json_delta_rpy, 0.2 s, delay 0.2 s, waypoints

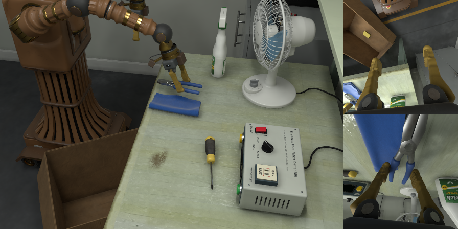R 678 -331 823, 37 -8 -92, 21 98 0, 50. L 431 -7 843, 0 0 -100, 0 100 0, 100. Camera 835 -1444 1655, -13 74 -66, 98 17 0

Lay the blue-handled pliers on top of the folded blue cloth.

{"right": {"position": {"x": -9.1, "y": -49.1, "z": -21.5}, "rotation": {"roll": -0.1, "pitch": 0.0, "yaw": 0.7}, "grip": 0.32}, "left": {"position": {"x": -0.1, "y": 0.0, "z": 0.0}, "rotation": {"roll": 0.0, "pitch": -0.1, "yaw": 0.0}}}
